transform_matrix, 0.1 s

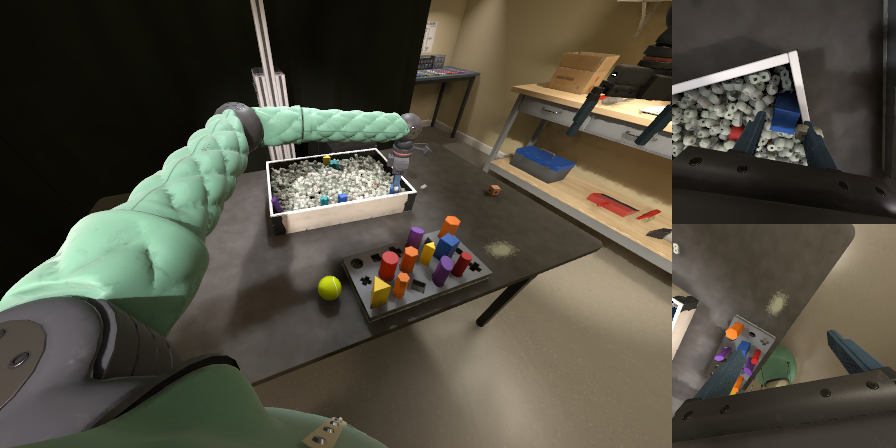R 834 -305 399, 0 0 -100, 0 -100 0, 110. L 901 128 120, 0 1 -100, -98 -21 0, 48. Base. Head 24 42. Camera 141 33 590, 67 30 -68, 41 -91 -1
right matrix: 1.000 0.000 -0.002 0.834 0.000 -1.000 0.000 -0.305 -0.002 0.000 -1.000 0.399; gripper: 0.110
left matrix: 0.206 -0.978 -0.003 0.901 -0.978 -0.206 0.005 0.128 -0.006 0.002 -1.000 0.120; gripper: 0.048
base: 0.000 0.000 0.000
head: 0.423 0.736

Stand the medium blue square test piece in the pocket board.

right matrix: 1.000 0.000 -0.003 0.834 0.000 -1.000 -0.001 -0.305 -0.003 0.001 -1.000 0.399
left matrix: 0.210 -0.978 -0.001 0.902 -0.978 -0.210 0.002 0.128 -0.002 0.001 -1.000 0.112
